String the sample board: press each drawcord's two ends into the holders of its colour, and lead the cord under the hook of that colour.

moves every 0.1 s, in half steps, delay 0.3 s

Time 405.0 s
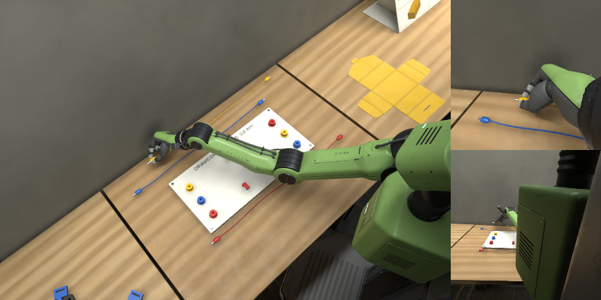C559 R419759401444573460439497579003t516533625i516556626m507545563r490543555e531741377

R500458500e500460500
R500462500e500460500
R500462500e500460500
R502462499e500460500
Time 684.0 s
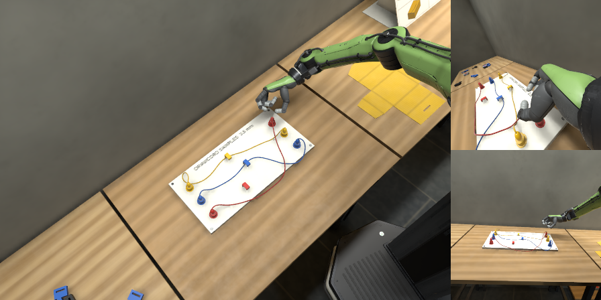C559 R516747432482563424402488514014t517527607i517568607m507544574r490540566e598679433

hold
hold
hold
hold
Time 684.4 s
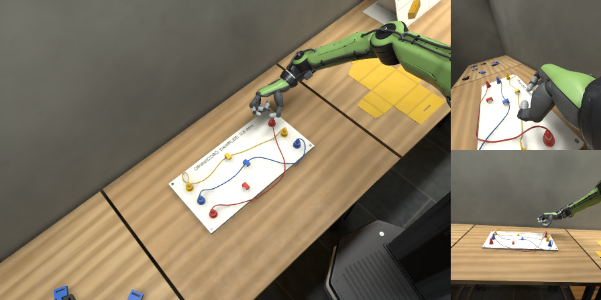C559 R513745427484566427402483506014t517527607i517568607m507544574r490540566e597676433

hold
Rt500499501i500501502
Rt500493509i498508511
Rt500481516i497522517
Rt499470515i498530513
Rt498470508i500524505
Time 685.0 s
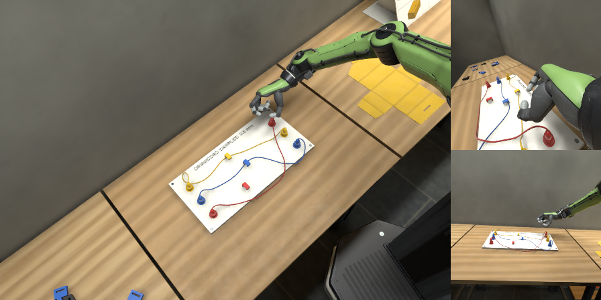C559 R513745427484566427402483506015t517526607i517569609m507544574r490540566e597676433

Rt499480501
Rt499491499i501506499
Rt499497499
hold
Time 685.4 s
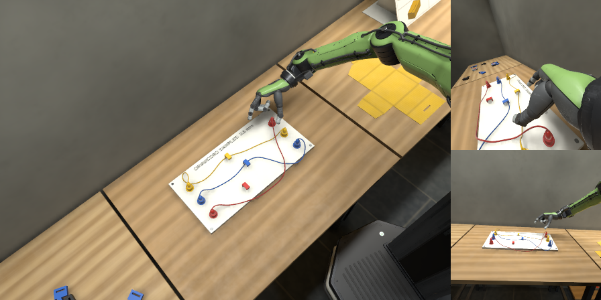C559 R513745427484566427402483506060t517497625i515599625m507544574r490540566e597676433

Ri500501500
R495498489504498501500t500507501i500496501
R486496472512492506500
R477494460517490511500t500508501i500489501
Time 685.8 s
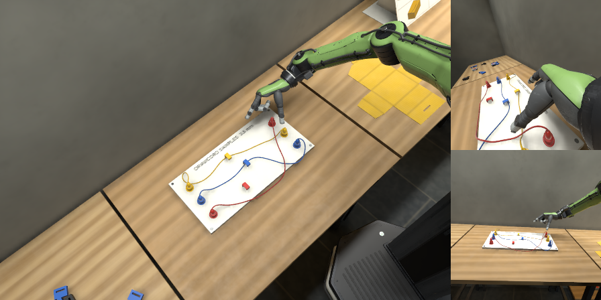C559 R513745427484566427402483506072t515488623i515605624m507544574r490540566e597676433

R475496452519490512500t500506500i500492499
R476500448520490514500t500513500i500493499
R478504448522490514500t500512500i500492499
R479506445524492515500t500512500i500487500
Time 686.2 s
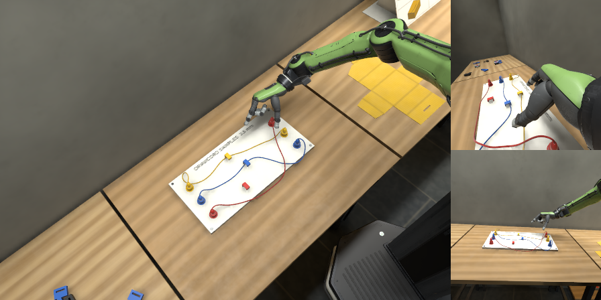C559 R509744421484572432403478499058t515496624i515594627m507544574r490540566e596675434

R479508445524494515500t500511500i500487500
R483510442526496517500t500505500i500496500
R485512444528496516500t500501500i500498500
R487510443529498518500t500507500i500491500
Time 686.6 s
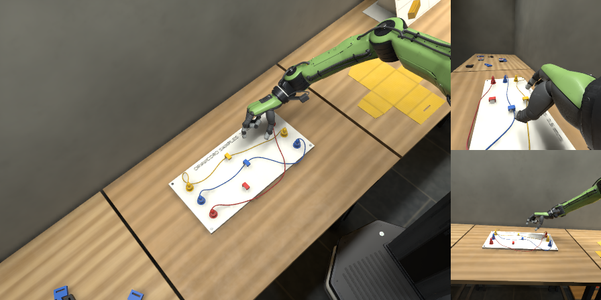C559 R504745407479581446406467487035t515512624i516579625m507544574r490540566e595674434

R489512443529498518500t500510500i500488500
R491512443530500516500t500504500i500495500
R493516442532502515500t500504500i500495500
R495516442532502513500t500503500i500495500
